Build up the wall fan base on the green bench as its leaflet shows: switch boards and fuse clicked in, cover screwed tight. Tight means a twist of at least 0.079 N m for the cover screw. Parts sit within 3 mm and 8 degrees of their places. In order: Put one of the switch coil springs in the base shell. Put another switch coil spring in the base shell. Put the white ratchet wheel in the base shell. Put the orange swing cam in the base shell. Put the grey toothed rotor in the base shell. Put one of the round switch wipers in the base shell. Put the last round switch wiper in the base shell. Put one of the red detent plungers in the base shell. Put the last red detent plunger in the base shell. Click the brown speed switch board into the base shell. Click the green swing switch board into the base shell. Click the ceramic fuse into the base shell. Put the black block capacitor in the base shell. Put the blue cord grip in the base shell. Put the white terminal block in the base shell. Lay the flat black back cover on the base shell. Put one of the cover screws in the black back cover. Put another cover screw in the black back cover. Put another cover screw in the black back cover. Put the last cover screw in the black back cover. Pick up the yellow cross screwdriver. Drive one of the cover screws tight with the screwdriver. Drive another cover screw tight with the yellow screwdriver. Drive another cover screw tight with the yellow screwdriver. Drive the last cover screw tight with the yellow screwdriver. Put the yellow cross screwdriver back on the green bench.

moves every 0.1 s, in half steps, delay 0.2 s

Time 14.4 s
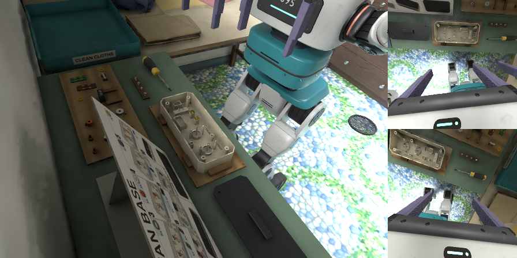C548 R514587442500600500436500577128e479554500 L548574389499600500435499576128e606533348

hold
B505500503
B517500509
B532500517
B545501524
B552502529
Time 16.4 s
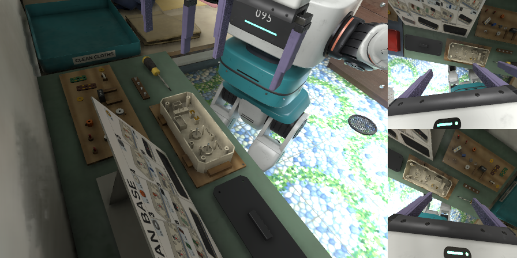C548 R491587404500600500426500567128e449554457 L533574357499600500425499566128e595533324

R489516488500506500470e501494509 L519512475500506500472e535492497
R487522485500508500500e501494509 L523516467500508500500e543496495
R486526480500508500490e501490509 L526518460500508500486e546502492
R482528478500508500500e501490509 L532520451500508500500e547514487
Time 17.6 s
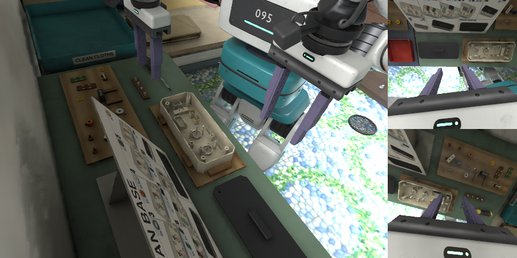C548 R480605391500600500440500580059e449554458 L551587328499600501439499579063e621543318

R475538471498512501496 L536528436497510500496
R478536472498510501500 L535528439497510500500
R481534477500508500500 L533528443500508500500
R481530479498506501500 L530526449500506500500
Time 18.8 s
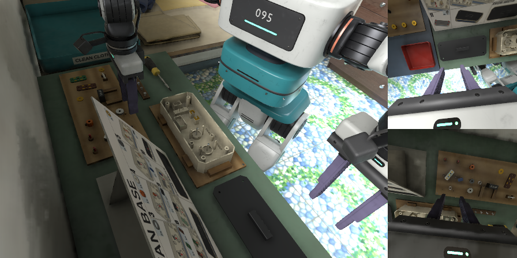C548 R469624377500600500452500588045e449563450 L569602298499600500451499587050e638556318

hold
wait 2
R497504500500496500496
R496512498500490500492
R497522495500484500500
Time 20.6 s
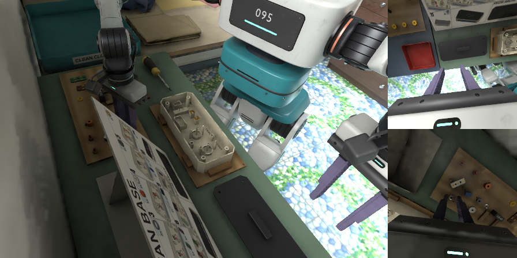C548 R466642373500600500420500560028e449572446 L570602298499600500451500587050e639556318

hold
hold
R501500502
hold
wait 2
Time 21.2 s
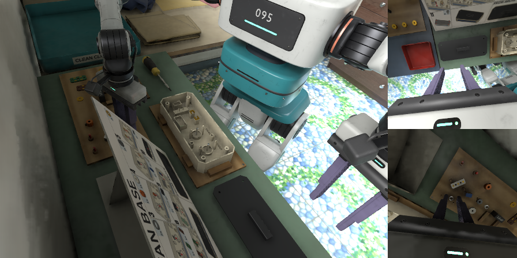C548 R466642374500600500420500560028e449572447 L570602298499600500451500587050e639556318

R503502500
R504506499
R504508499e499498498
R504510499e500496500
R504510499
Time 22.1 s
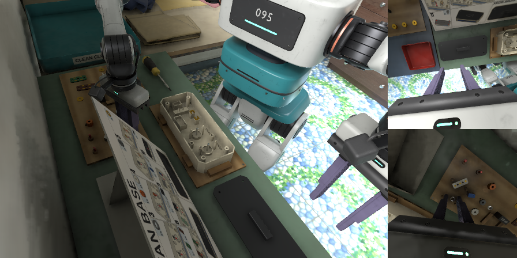C548 R468645373500600500420500560028e449572446 L570602298499600500451500587050e639556318

R498506501
R500500500
hold
hold
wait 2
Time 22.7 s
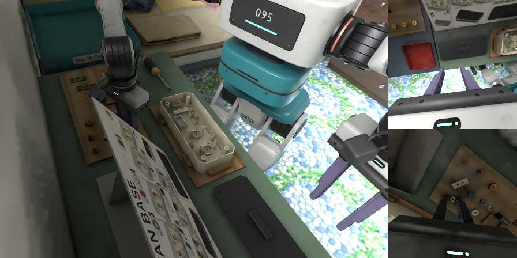C548 R468646374500600500420500560028e449573446 L570602298499600500451500587050e639556318

hold
R500500503500500500494
hold
hold
R500498500500500500504
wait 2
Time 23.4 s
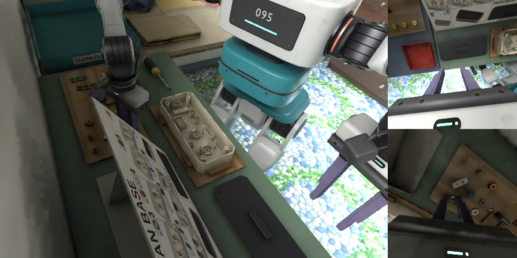C548 R468646374500600500420500560023e449573447 L570602298499600500451500587050e639556318

R500500500500500500478
hold
hold
hold
hold
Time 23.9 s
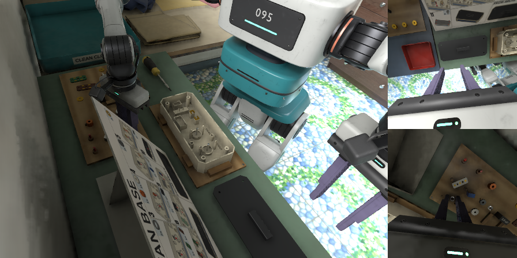C548 R468646374500600500420500560014e449573447 L570602298499600500451500587050e639556318

hold
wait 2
R500492500
R500482500
R500468500
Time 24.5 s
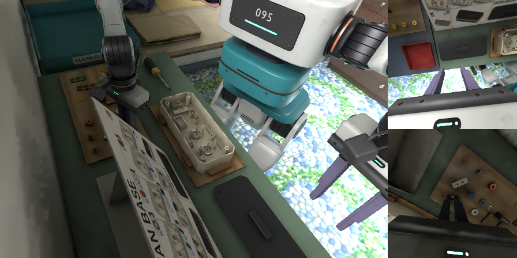C548 R468645374500600500420500560012e449573447 L570602298499600500451500587050e639556318

R503456500
R512444496500502500500
R524438493500506500500
R550452487500510500500
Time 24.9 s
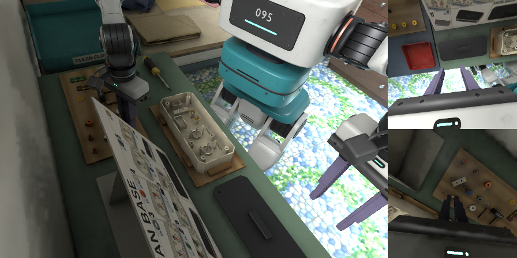C548 R468637374500600500420500560012e449570447 L570602298499600500451500587050e639556318

R572472481500514500500
R586490476502518499500
R593498476502522499500
R593500476499524498500
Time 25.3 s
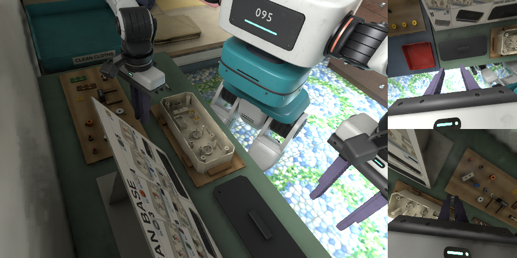C548 R480628370499600500426500567012e451565442 L570602298500600500451500587050e639556318

R592500474499524498500
R591500473499522498500e535490446
R588500475499522498500
R581500480500520500500
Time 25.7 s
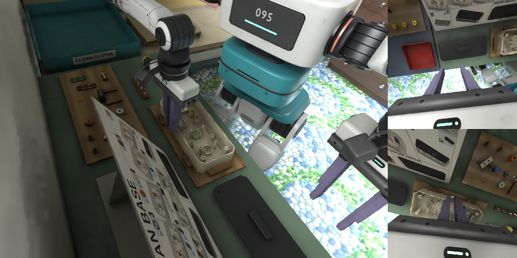C548 R504628364500600500440500580012e460563426 L570602298500600500451500587050e639556318

R573500483500516500500
R562500484499510498500
R548500485499508498500
R531504493
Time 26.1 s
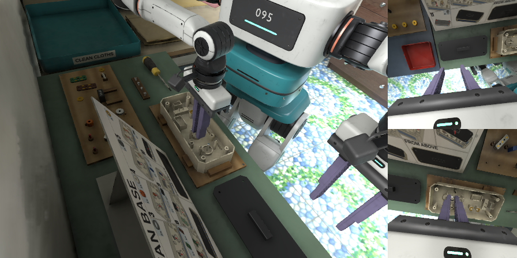C548 R518628360499600500450499587012e467562418 L570602298500600500451500587050e639556318

R517506496
R506504498
R502502499
hold
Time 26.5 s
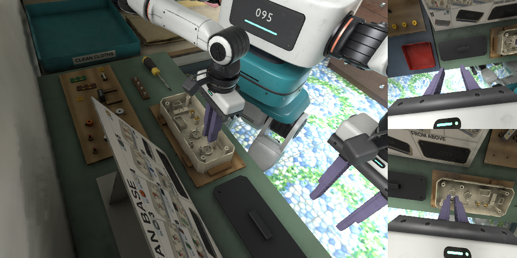C548 R524629358500600500453500588012e471562413 L570602298500600500451500587050e639556318

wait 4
R497500500
hold
hold
hold
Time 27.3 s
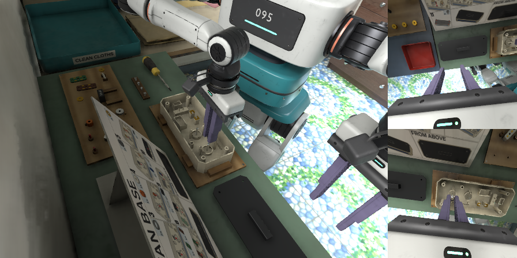C548 R524629358500600500452500588012e471563413 L570602298499600500451500587050e639556318

R502502499
R502508499
R503512500
R501512502
R501512502
R501512502
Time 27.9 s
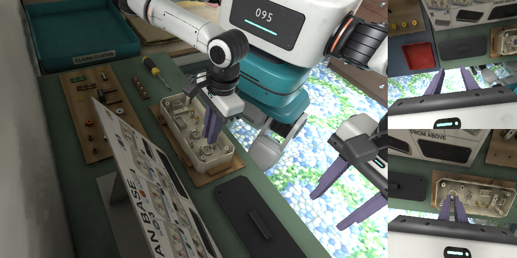C548 R524631358500600500453500588012e471563413 L570602298499600500451500587050e639556318

R502510499
R500510500
R500510500
R500510500
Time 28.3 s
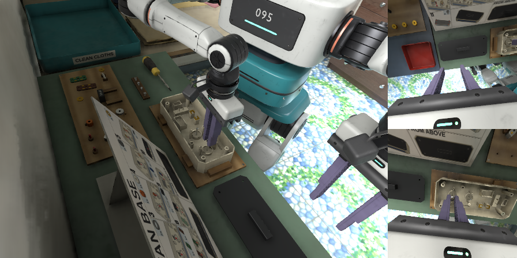C548 R525633358500600500452500588012e471565413 L570602298499600500451500587050e639556318

R502510499
R500512500
R500512500
R500510500
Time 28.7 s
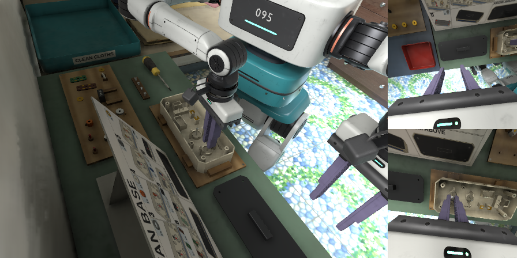C548 R525636358500600500452500588012e471566413 L570602298499600500451500587050e639556318

R500510500
R500510500
R500510500
R500510500
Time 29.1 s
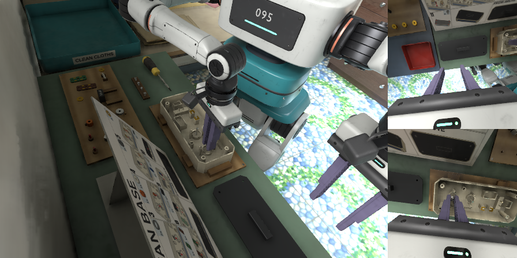C548 R525638358500600500452500588012e471567413 L570602298499600500451500587050e639556318

R500510500
R500510500
R500510500
R500510500
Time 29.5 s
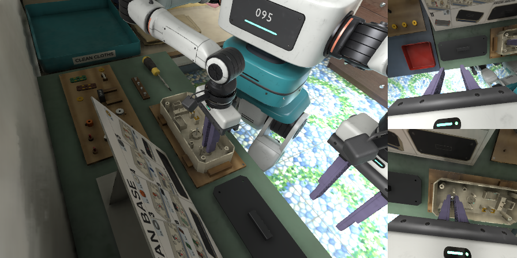C548 R525640358500600500452500588012e471568412 L570602298499600500451500587050e639556318

R500508500
hold
R500502500
hold
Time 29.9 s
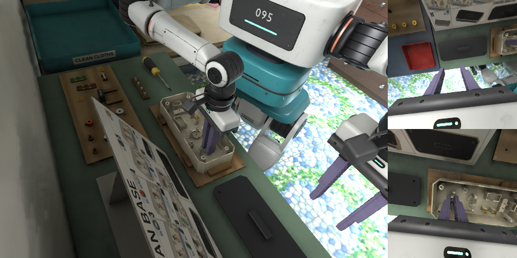C548 R525642358500600500452500588012e471569412 L570602298499600500451500587050e639556318

hold
R500500500500500500514
R500500500500500500510
hold
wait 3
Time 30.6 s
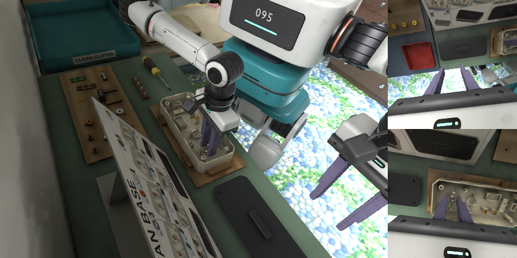C548 R525642358500600500452500588026e471569412 L570602298499600500451500587050e639556318

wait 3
R501496502
R501488502
R500476500
R497468500
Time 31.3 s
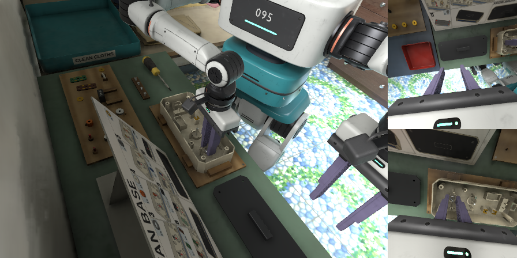C548 R525642358500600500452500588022e471569412 L570602298499600500451500587050e639556318

R496458501500498500500
R490454502500496500500
R468466513500492500500
R447480522500486500500
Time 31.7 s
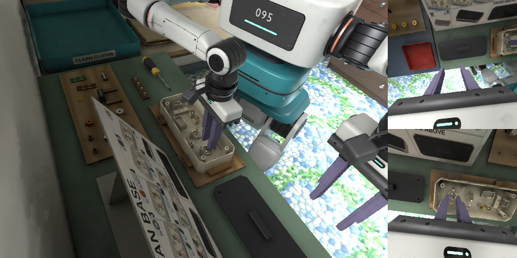C548 R524634359500600500452500587022e471566413 L570602298499600500451500587050e639556318

R433492530500482500500
R426496535500478500500
R423500537500474500500
R420500536501472502500
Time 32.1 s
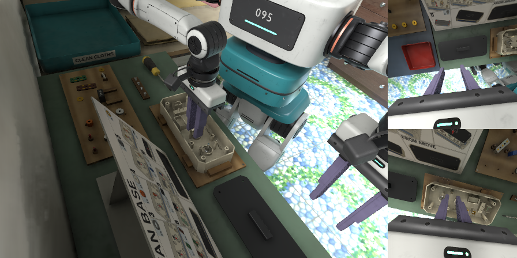C548 R512630364500600499442501581022e464563421 L570602298499600500451500587050e639556318

R416500537503470500500
R414498538502470499500
R416498540500468500500
R414498541501468502500e475496569
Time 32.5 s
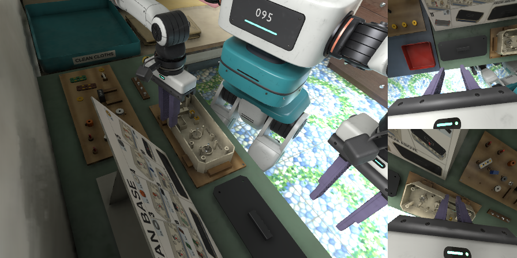C548 R494630372500600499425501567022e454565435 L570602298499600500451500587050e639556318

R412500542501470502500
R412500542501470502500
R414500541501472502500
R418500540500474500500
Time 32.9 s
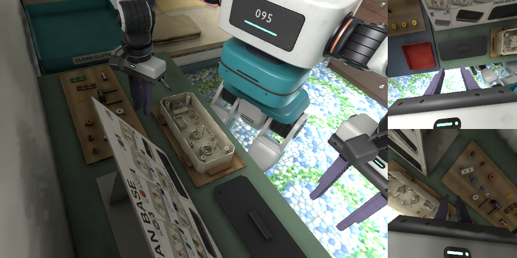C548 R475629382501600499412501547022e448565451 L570602298499600500451500587050e639556318

R423500537500478500500
R425500533501482502500
R430502529501488502500
R439508528501492502500
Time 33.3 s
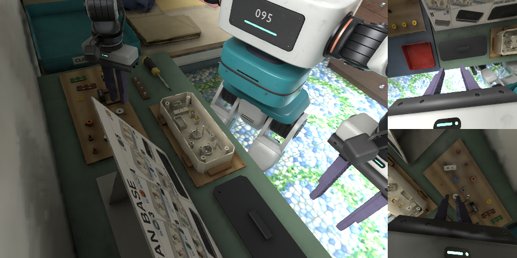C548 R457629391501600499405501530022e446567464 L570602298499600500451500587050e639556318

R456524521
R474540511
R486542505e500506507
R496536501e500504503
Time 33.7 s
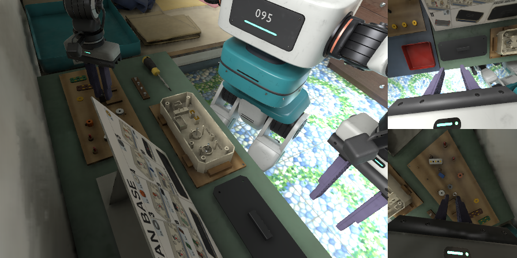C548 R445633396501600500403501525022e446569470 L570602298499600500451500587050e639556318

R500524500
R501516502
R500510500
hold
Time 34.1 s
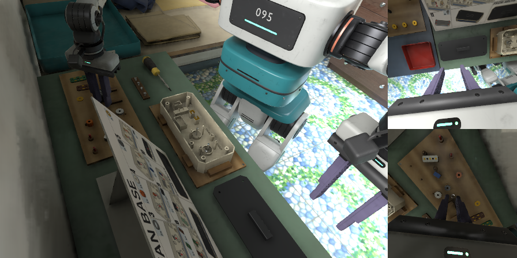C548 R444640396500600500403500525022e446570471 L570602298499600500451500587050e639556318

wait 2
R500502500
R500506500
R500508500
R498508501
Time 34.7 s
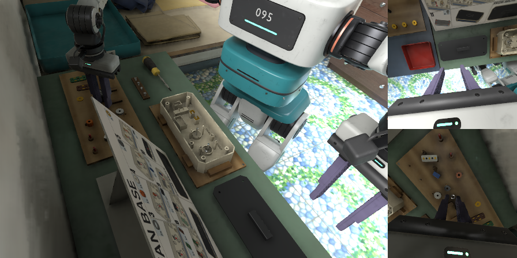C548 R444641396500600500403500525022e446571471 L570602298499600500451500587050e639556318

R498508501
R498510501
R500510500
R500510500
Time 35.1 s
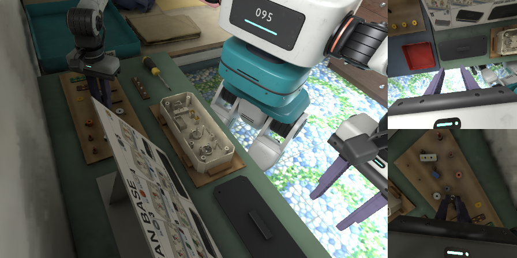C548 R444643396500600500403500525022e446572471 L570602298499600500451500587050e639556318

R500508500
hold
R500502500
R500504500
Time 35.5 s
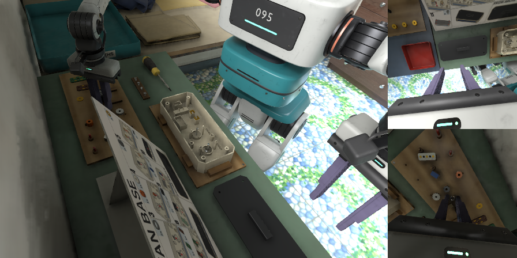C548 R444645396500600500403500525022e446573471 L570602298499600500451500587050e639556318

hold
hold
hold
R500500500500500500478
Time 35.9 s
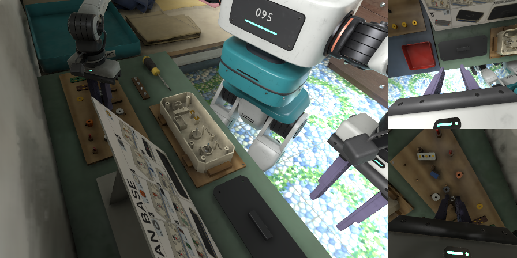C548 R444646396500600500403500525022e446573471 L570602298499600500451500587050e639556318

hold
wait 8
R500496500
R500490500
R500480500
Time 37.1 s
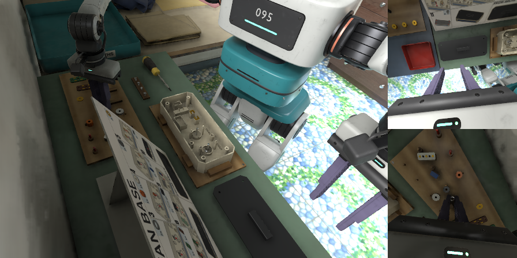C548 R444646396500600500403500525013e446573471 L570602298499600500451500587050e639556318

R500470500
R500462500500502500500
R503458500500504500500
R509454496500508500500
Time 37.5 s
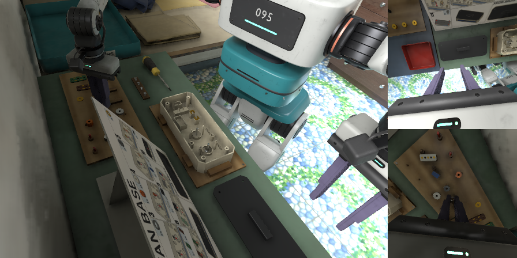C548 R444641396500600500403500525013e446571471 L570602298499600500451500587050e639556318

R520456493500512500500
R542470487502518499500
R561486482502522499500
R570496478500526500500
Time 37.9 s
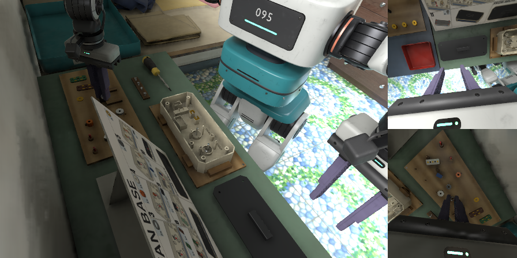C548 R446632396500600500405500531013e446568470 L570602298499600500451500587050e639556318

R572498474500528500500
R575498474499530498500e504490463
R579498476499532498500
R580496475499532498500
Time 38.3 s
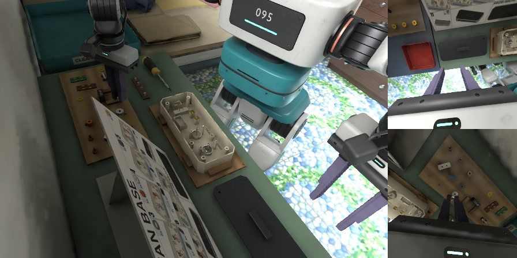C548 R461630391499600500413499549013e446567464 L570602298500600500451500587050e639556318

R582498474499532498500
R582498474500532500500
R580500475502530499500
R576500476500528497500
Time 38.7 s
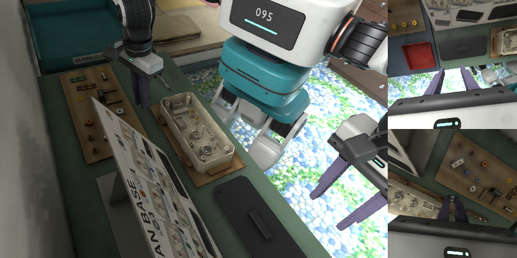C548 R478629385500600500427500568013e448565454 L570602298500600500451500587050e639556318

R573502475499526498500
R572502477499522498500e522490448
R568504479500516500500
R561502479500512500500
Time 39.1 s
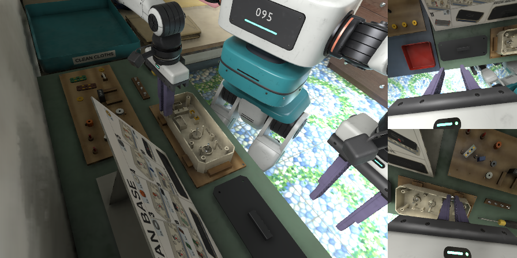C548 R495629379500600500444500583013e452564441 L570602298500600500451500587050e639556318

R557502480499508498500
R550502484
R542506487
R529512489
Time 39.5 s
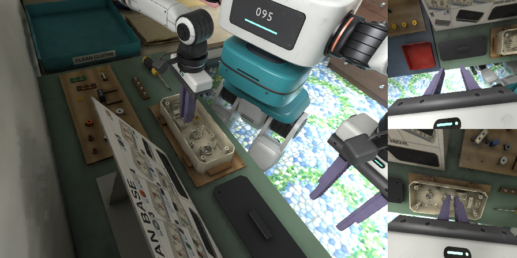C548 R510630375500600500452500588013e457563430 L570602298500600500451500587050e639556318

R515520494
R507520500
R503514500
hold
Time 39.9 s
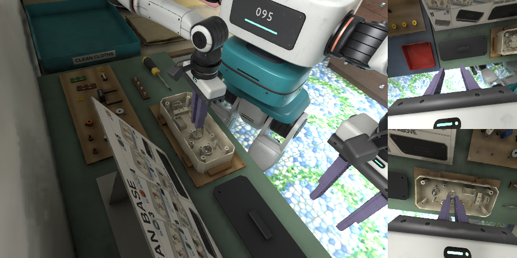C548 R516632372500600500452500588013e461564425 L570602298500600500451500587050e639556318

hold
hold
R500502500
R500506500
R501510502
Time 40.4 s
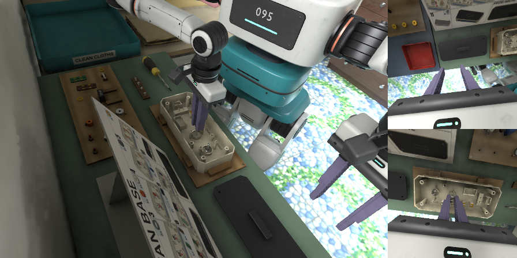C548 R517634372500600500452500588013e461565425 L570602298499600500451500587050e639556318

R501510502
R501510502
R503510500
R503510500
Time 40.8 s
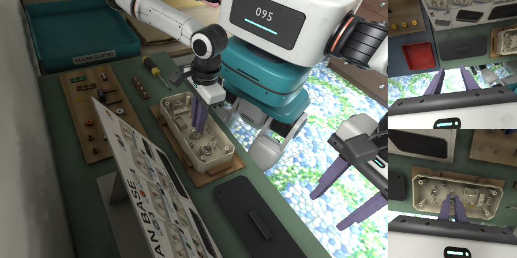C548 R517636373500600500452500588013e461566424 L570602298499600500451500587050e639556318

R500510500
R499510498
R499510498
R500510500
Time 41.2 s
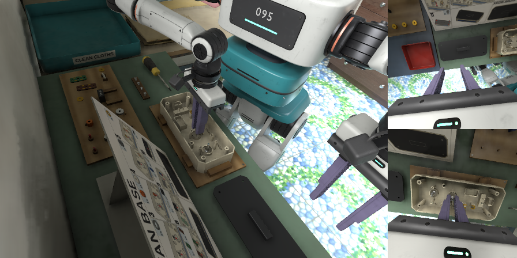C548 R517638373500600500452500588013e461567424 L570602298499600500451500587050e639556318

R500510500
R500510500
R500512500
R500510500
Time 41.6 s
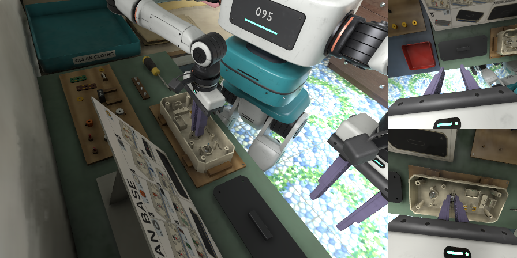C548 R517641373500600500452500588013e461568424 L570602298499600500451500587050e639556318

hold
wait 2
R500498500500500500515
R500498500500500500509
R500498500
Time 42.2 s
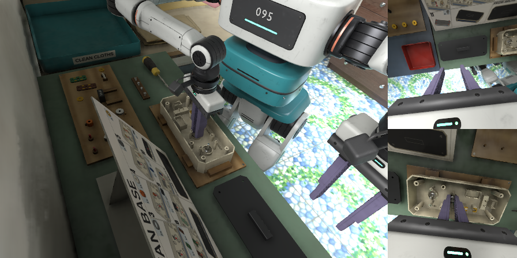C548 R517642373500600500452500588013e461569424 L570602298499600500451500587050e639556318

hold
hold
hold
hold
